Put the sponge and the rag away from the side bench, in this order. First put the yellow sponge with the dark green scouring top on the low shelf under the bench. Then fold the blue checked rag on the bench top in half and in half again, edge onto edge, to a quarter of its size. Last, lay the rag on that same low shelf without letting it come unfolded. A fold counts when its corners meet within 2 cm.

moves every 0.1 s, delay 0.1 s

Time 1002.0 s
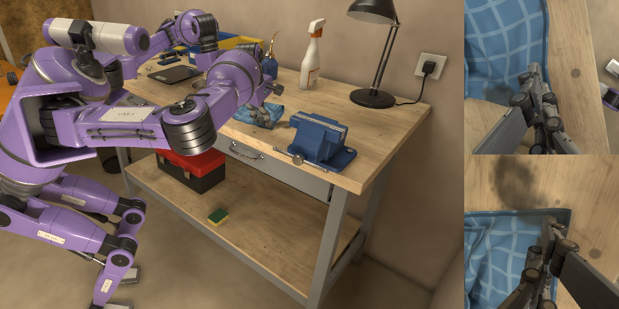C533 R524619484523594525439534428000e478575392 L489610515520596482433500426000e436573597

L511483512501500501500
L514484514501500501540
L515484516501500501538
L515484516501500501537
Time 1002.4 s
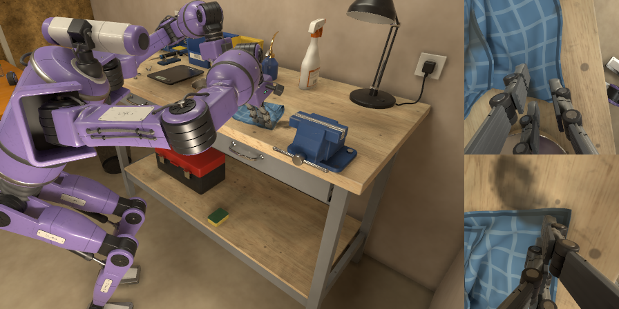C533 R524619484523594525439534428000e478575392 L493602520519597483433500426031e437571596

L515484516
L515484515501500501528
L514484515502500501500
L515484515502499501530
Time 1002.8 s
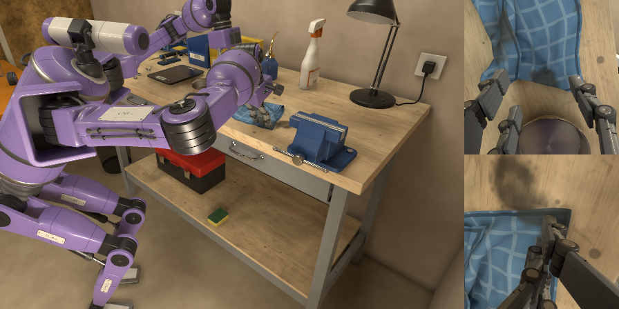C533 R524619484523594525439534428000e478575392 L500595527517597483432499426075e438570595

L515484516
L515485516501500500521
L512488513
L509491509501500501500
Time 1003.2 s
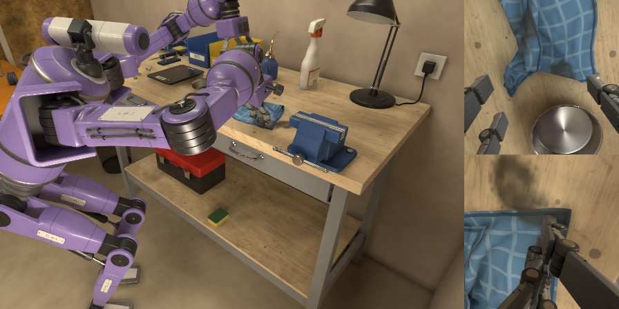C533 R524619484523594525439534428000e478575392 L506588534516598485433499426112e441568592

L505495504
L502499501
hold
hold
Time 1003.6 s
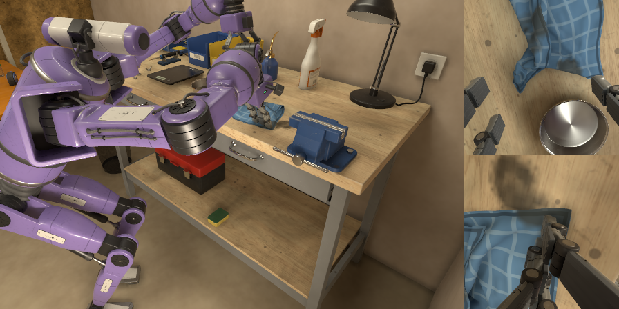C533 R524619484523594525439534428000e478575392 L508585537515598486433499426115e443568591

hold
hold
L501501500
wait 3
L502503498500500501489
L503506495499500503469
L505509493499501504500
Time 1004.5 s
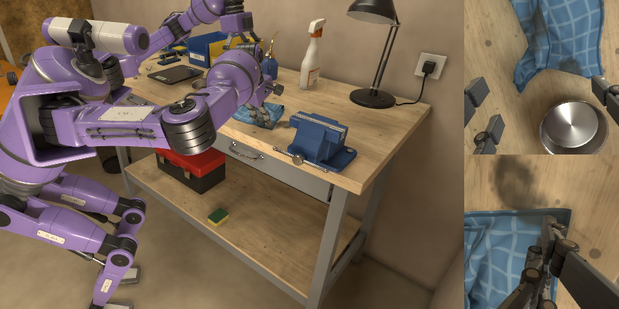C533 R524619484523594525439534428000e478575392 L509585536514598486433499426115e443568591

L506510491498501505460e509501493
L506511490498501506460e510501492
L506511490498501505460
L506512490498501505460
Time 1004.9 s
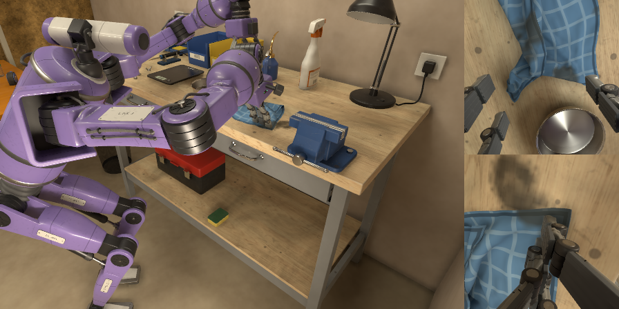C533 R524619484523594525439534428000e478575392 L511590533507598483432492427096e447569588

L506511490498501505460e509501492
L505511490499502505460e509498491
L505511490499501505460e510502491
L506514488500501505460
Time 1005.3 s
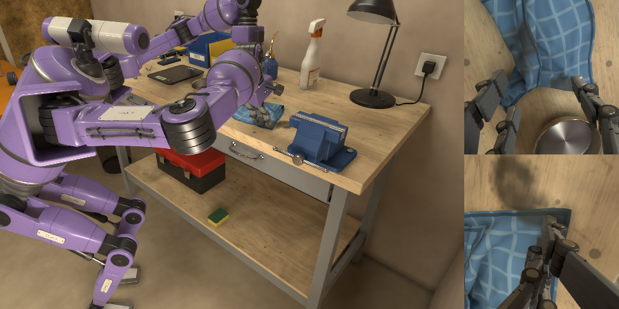C533 R524619484523594525439534428000e478575392 L513595528498598481431485429070e452569584

L508517485500501505460
Re500501499 L509521479501501505470e515500483
L510525476503501505464e516498481
L509526479503501504500e515504482
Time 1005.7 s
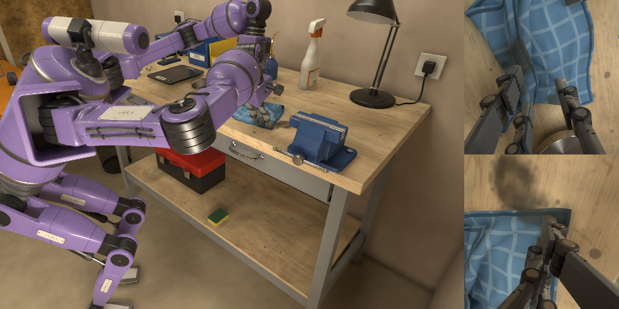C533 R524619484523594525439534428000e478574392 L516602521490598481432479430035e458571578

L508525485502501502500
L504523492
L502520497501500500500
L505515502501500499500
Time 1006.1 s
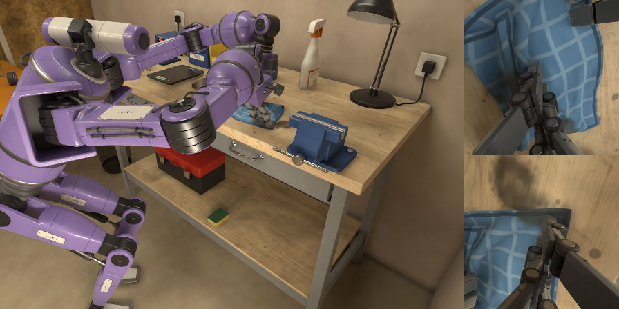C533 R524619484523594525439534428000e478574392 L519613514485598485432479430000e463574572

L509510504502500498500
L512505506503500497500
L515502507504500496500
L517500508504500496500
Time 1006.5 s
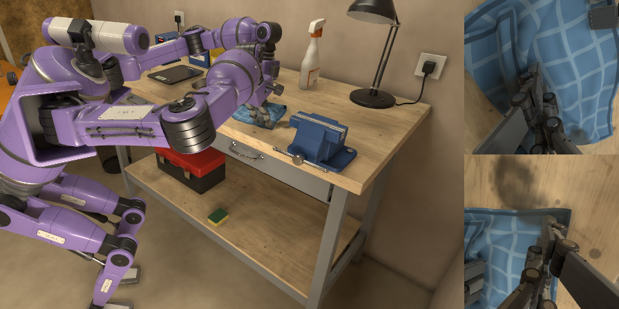C533 R524619484523594525439534428000e478574392 L523618516488599488431483429000e464576571

L517501508504500496500
L516501508504500496500
L516500508504500496500
L516500508504500496500
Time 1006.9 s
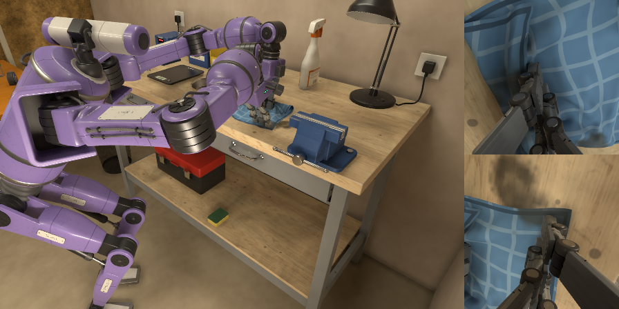C533 R524619484523594525439534428000e478574392 L530618519493600494430491429000e466575568

L516501508504500496500e503495494
L516501508504500496500
L516500508504500496500
L516500508504500496500
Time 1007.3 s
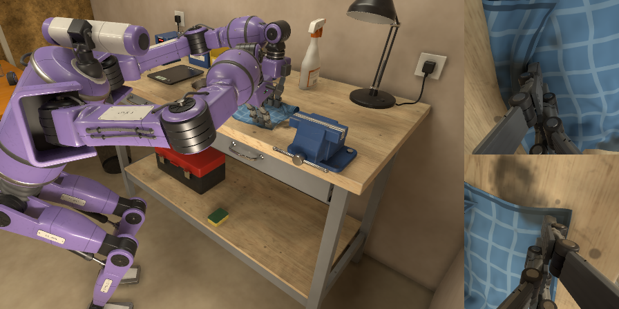C533 R524619484523594525439534428000e478574392 L537618523499600500430499428000e467574565

L516501508503500496500
L517501507503500496500
L517500508504500496500
L516500508504500496500
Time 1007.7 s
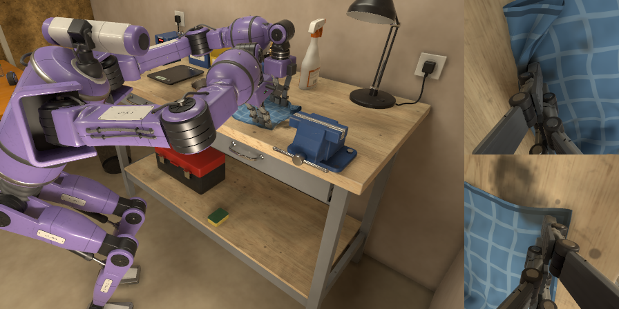C533 R524619484523594525439534428000e478574392 L544618526504600505430506429000e469573562

L516500508504500496500
L516500508504500496500
L516500508503500496500
L516500508503500497500
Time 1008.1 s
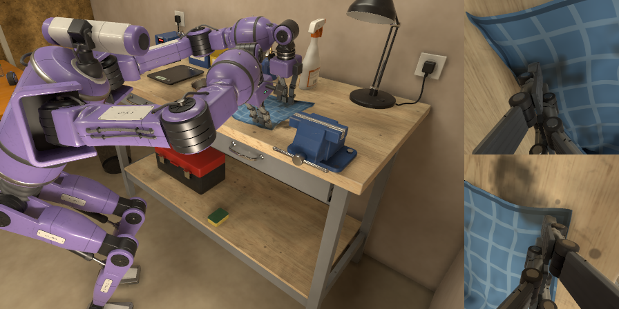C533 R524619484523594525439534428000e478574392 L551618530510599511431514429000e470573559

L516500508504500497500
L516500507504500496500
L516500507503500496500
L513500507503500497500
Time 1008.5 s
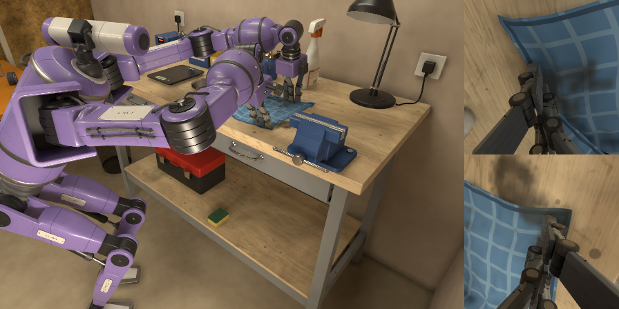C533 R524619484523594525439534428000e478574392 L558618533514598515432521430000e472573554

L510500505503500498500
hold
L502500501500500499500
Le497495503
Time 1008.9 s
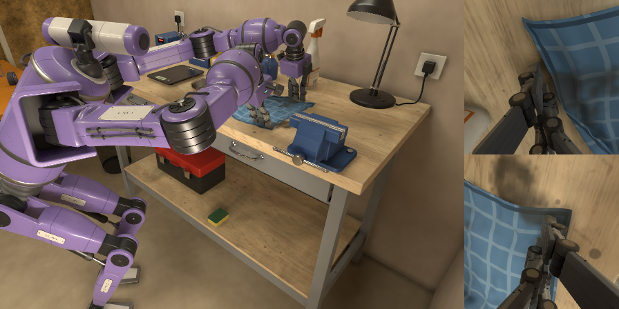C533 R524619484523594525439534428000e478574392 L562618535517597519432525431000e474573551

hold
hold
hold
hold
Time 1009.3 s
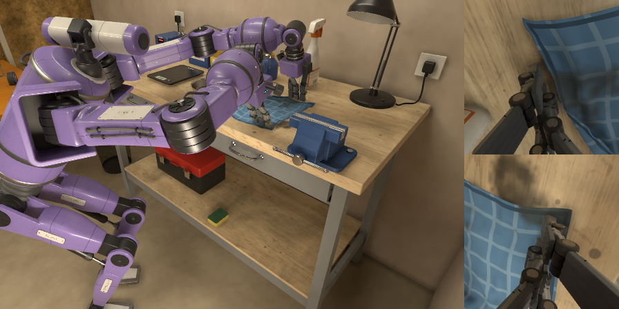C533 R524619484523594525439534428000e478574392 L562618535518597518432526431000e473572552

hold
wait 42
L500495500
L500489500
L500482500
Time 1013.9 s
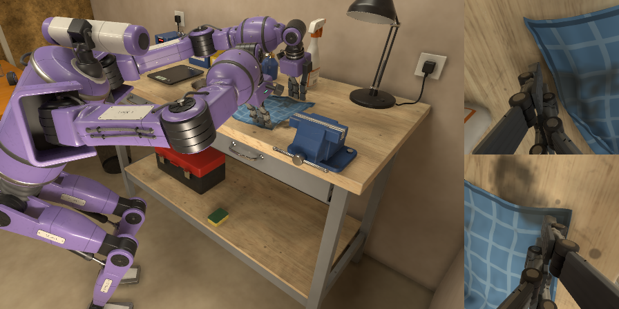C533 R524619484523594525439534428000e478574392 L562616536518597518432526431000e473572552

L497479500500500500514
L489477501499499501500
L479479504498499503532
L472480505497499504500
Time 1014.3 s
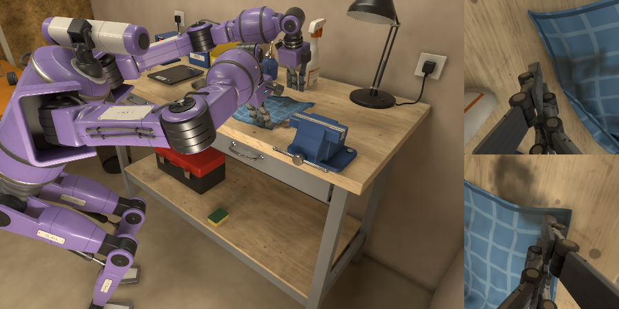C533 R524619484523594525439534428000e478574392 L559607536517597518433524430000e472567552

L467482505497499504540
L465483505497500505540
L465483505496500505540
L466483505496499505540e484490521
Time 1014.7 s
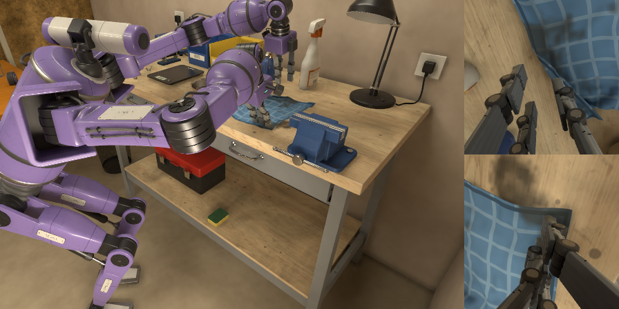C533 R524619484523594525439534428000e478574392 L544598538511598513432517429038e466564563

L465483506496499506540e481482519
L465483505496499506500e480479517
L465482505496499505528e479484518
L465483505496499505500e481489517
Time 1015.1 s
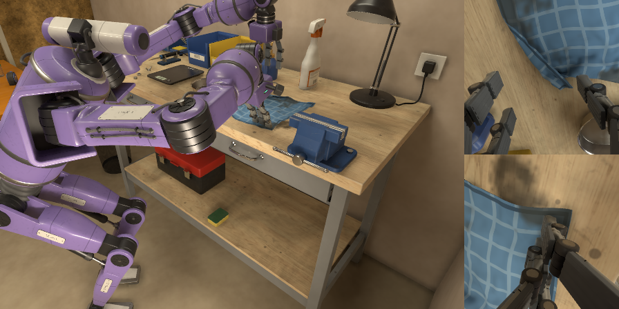C533 R524619484523594525439534428000e478574392 L529590540504600508432509427089e457558572

L466483505496499505521e484494515
L472486504497499505500e487498512
L480490503498499504500e491498508
L490495502
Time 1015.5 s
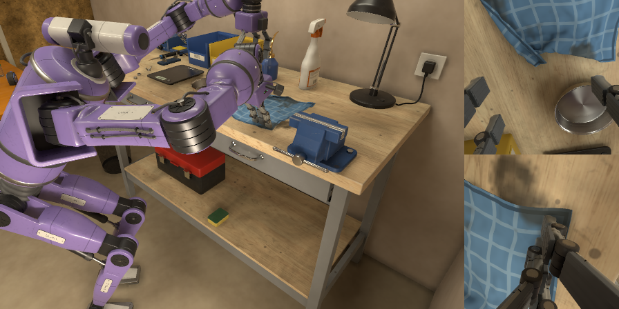C533 R524619484523594525439534428000e478574392 L515583542499600503433502426115e450555580

L497499500
hold
hold
R500505500 L501504499499498501489
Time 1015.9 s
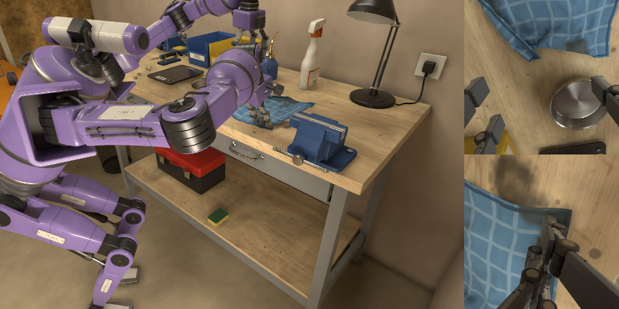C533 R524619484523594525439534428000e478574392 L513583543498600503433500426115e448554581

L503508496498496500469
R500504500 L505512494498493500500
L505514493497491500460
L505516493497490500460
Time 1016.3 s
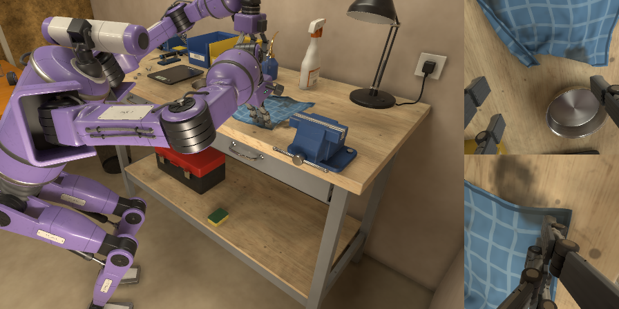C533 R524619484523594525439534428000e478574392 L515586541497600500440498420108e449556581

L505516493497490499460
L506515492497491499461
L505515492497491500460
L505515492497491500500
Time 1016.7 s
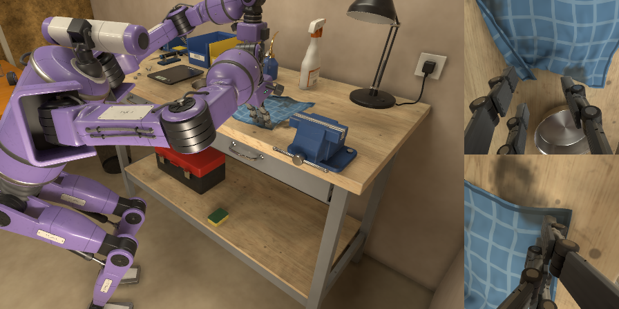C533 R524619484523594525439534428000e478574392 L517593537498600495452495413042e450559582

L506515493497491500477
L507517491498490500500
L508520489498488500484e503502498
L509526485499487501500
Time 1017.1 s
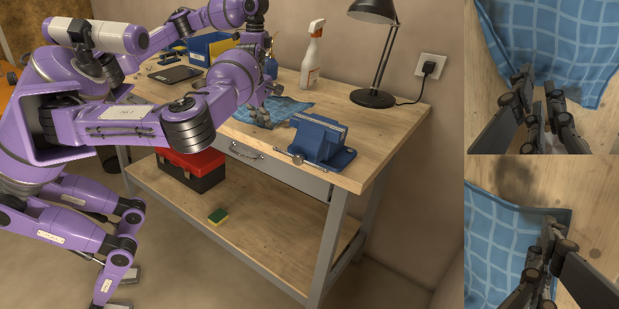C533 R524619484523594525439534428000e478574392 L519601533499600491466492406006e451561582

L510529484499487502500
L508528489499491502500
L504522495499495501500
L501518501
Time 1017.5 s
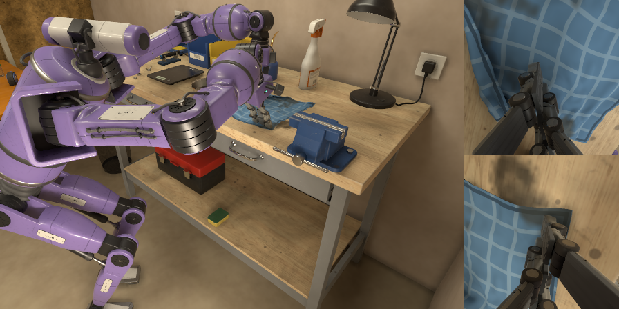C533 R524619484523594525439534428000e478574392 L523612528498599490482490402000e454564579

L501515505500500500500
L502509511
L503503516501500500500
L503500518
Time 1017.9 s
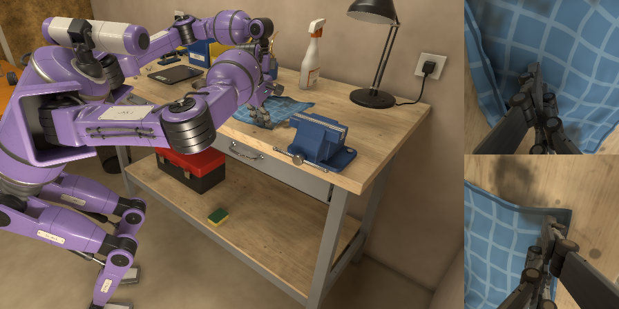C533 R524619484523594525439534428000e478574392 L523618531498599490483490402000e454567581

L503500517501500500500
L502500518
L502500518501500499500
L503500518e495496504
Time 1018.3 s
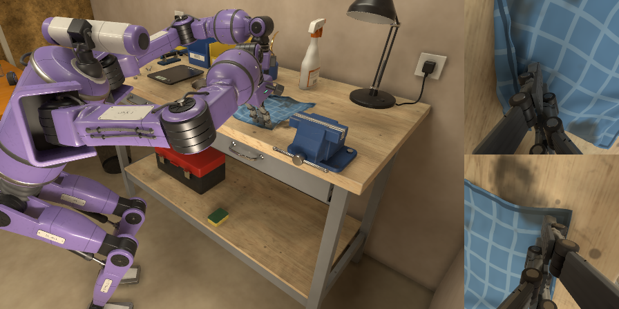C533 R524619484523594525439534428000e478574392 L524617539498600491483491402000e452568583

L503501517502500500500
L503500518
L503501518501500500500
L503501518502500499500
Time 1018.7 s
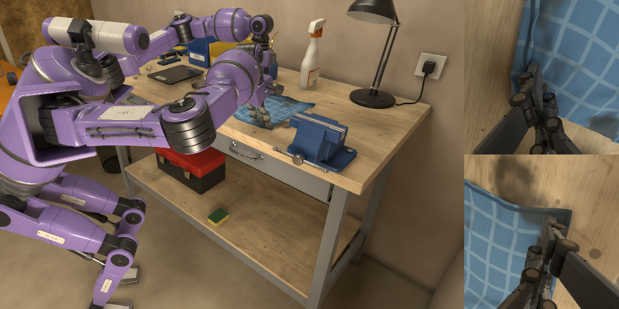C533 R524619484523594525439534428000e478574392 L525617547498600493482493402000e450567584

L503501518
L502500517502500500500
L502500518502500500500
L503501518502500500500
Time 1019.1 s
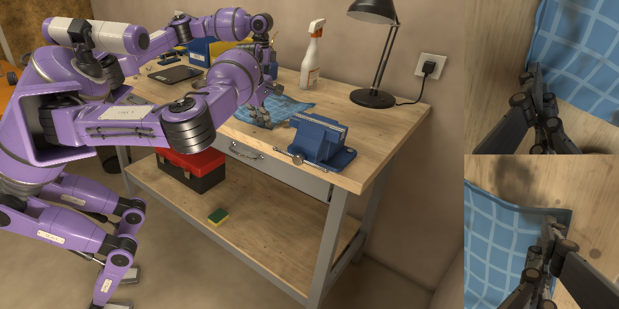C533 R524619484523594525439534428000e478574392 L526618555499600496482496402000e449568586

L503501518502500500500
L503500517502500499500
L503499517502500499500
L502493514502500500500
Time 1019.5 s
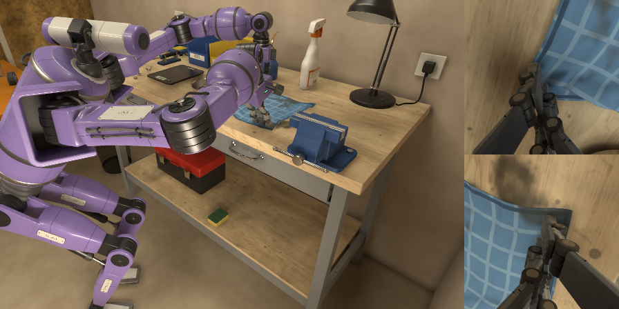C533 R524619484523594525439534428000e478574392 L527618563500600498482498402000e448568587

L501486510
L499477503501502500500e499490497
L497473498501505500517e499487496
L494476494501506500500
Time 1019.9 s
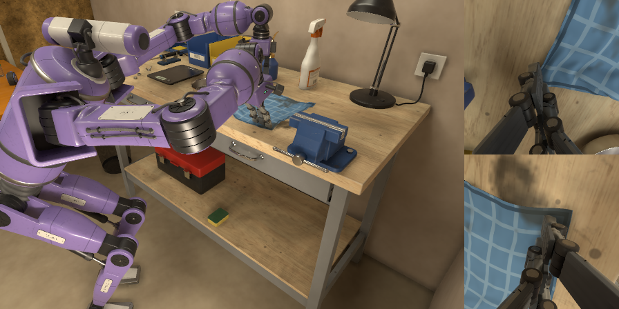C533 R524619484523594525439534428000e478574392 L527610566500600500480500402000e448566586

L493481493500507501537
L492484494500508501500
L493484493500509501540
R500505500 L491483492500510501540
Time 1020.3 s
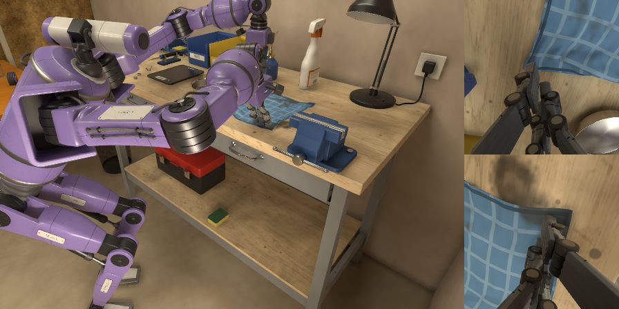C533 R524619484523594525439534428000e478574392 L524601563499600501469500405005e447562586

L490483491501510501540
R500504500 L490483491501510501540
L490482491500511501540
L489482491500511501533
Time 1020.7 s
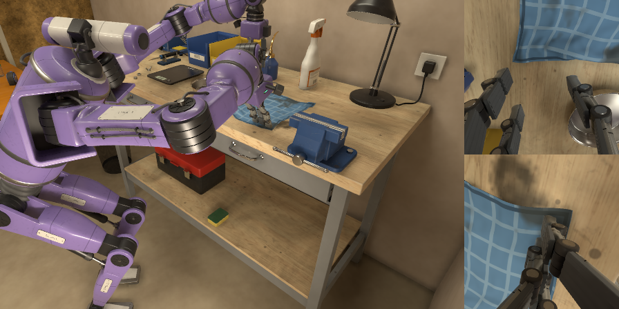C533 R524619484523594525439534428000e478574392 L519593559498600502454501411073e446560586

L489482491500511501527
L491486492500509501500
L494490494500507501500e499494498
L497495497e499494498
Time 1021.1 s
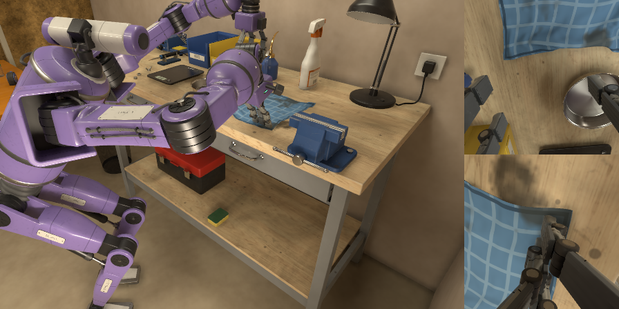C533 R524619484523594525439534428000e478574392 L515586556498600502441500419109e445557585

hold
hold
L501500501
R500503500499500500510 L500500500500500500495
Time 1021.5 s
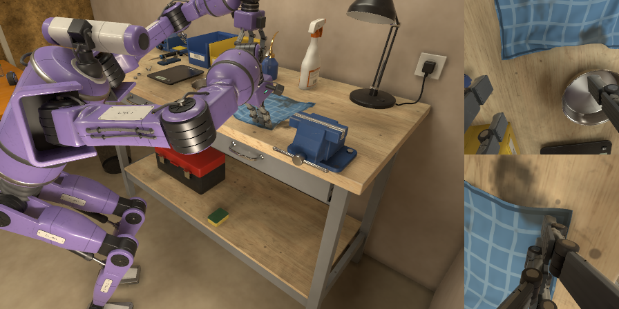C533 R524619484523594525439534428000e478574392 L514585555497600502440500420109e445556585

R500499500499500501507 L498503495500501500500
R500493500498500502510 L494506489500501500486
R500485499497498502500 L490510483500501500500
R500480499496495501514 L487511479499502500488
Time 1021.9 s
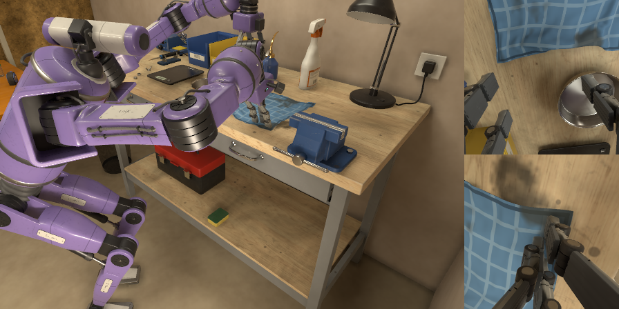C533 R525617484521595523439531427003e478573393 L513587552497600502439500421095e444556585

R502481499496489500500 L487512477
R503486500495484500504 L487512477499501500489
R503490499495483499500 L487513477499502500500
R503492499496483498503 L487512478499502499489
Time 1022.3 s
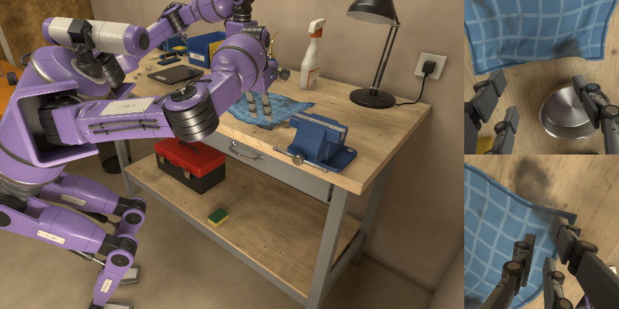C533 R525609484517596520454526415018e479570397 L507592541498600502437500422077e443558587

R503494499496482498500 L487512477499502500500
R504495499496482498500 L486512477499502500489e499498500
R504495499496482498500 L487513477499502500500e501499499
R503494499497482498504 L487512477499502500489e502501499
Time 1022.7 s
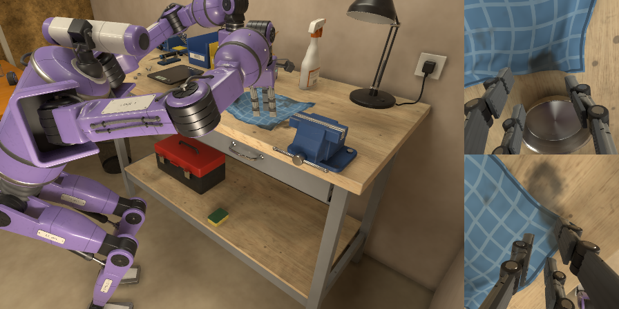C533 R527607483514597519479521404021e479569400 L501598531499600501435500424059e443558587

R503495499497483498500 L487512477499502500500
R503496499496483498503 L487511478499502500493
R503495499496482498500 L489510482
R503495499496482498500 L492507487
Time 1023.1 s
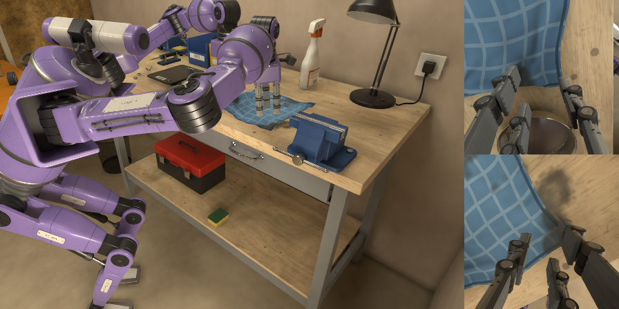C533 R528604483512598517507516402027e480568402 L495603522499600501433500426044e444559587

R504496499497482498500 L496503493
R503496499497482498505 L499501498
R503496499496483498500
R503495499496483498500
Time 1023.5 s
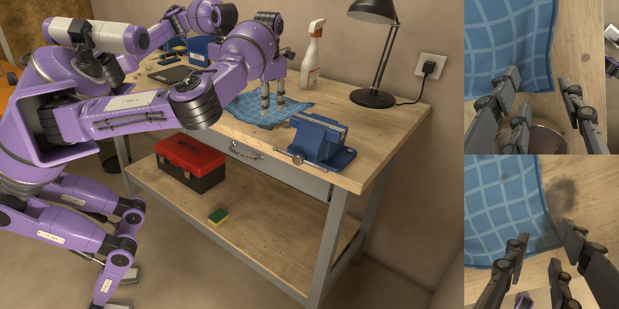C533 R530602482510598515535511407032e480567405 L493605519499600500433500426044e445559586

R504495499497482498500
R504496499497482498504
R503497499496483498500
R501497500497482499500
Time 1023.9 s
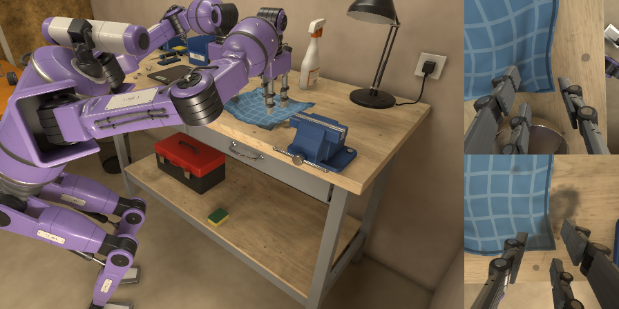C533 R531600482509599512559505419036e481566408 L493604519499600500433500426044e445559586

R501498500497482499500
R500500499497482499500
R499501499498482499500
R499501500498482499503
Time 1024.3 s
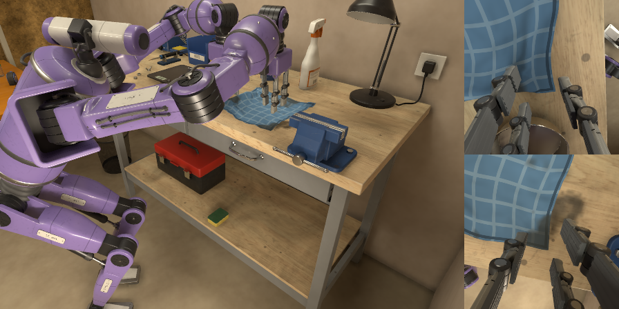C533 R531600482507599510579500439036e481566410 L493605519499600500433500426044e445559586

R499501500498482499500
R498501501498482500500
R498502500498482500500
R498503500498482500500
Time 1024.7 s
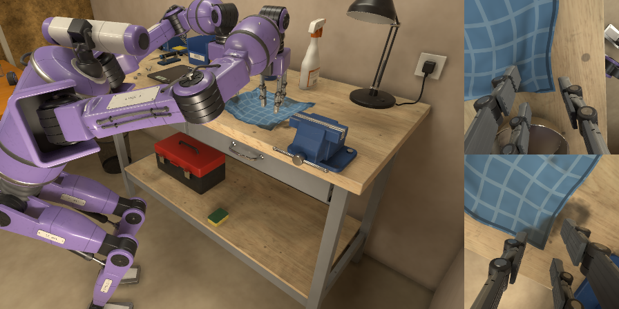C533 R531600482505599509593498464038e482567411 L493604519499600500433500426044e445559586

R497503500498482500500
R497503501498482500500
R497503501498482500500
R497503500498482500500
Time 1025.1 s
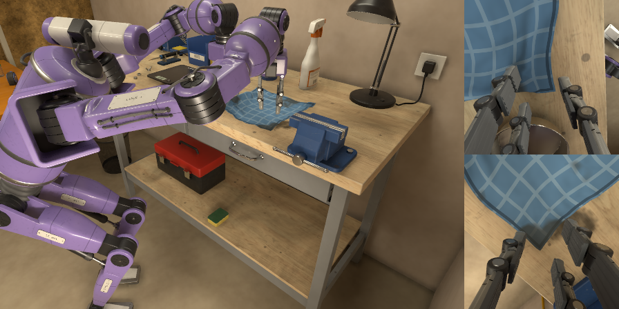C533 R529602482503600508600497491039e482567412 L493604519499600500433500426044e445559586

R497502500499482500500
R497503500499482500500e498494500 Le500500500
R498503500498482500500e498489502
R498502500498482500500
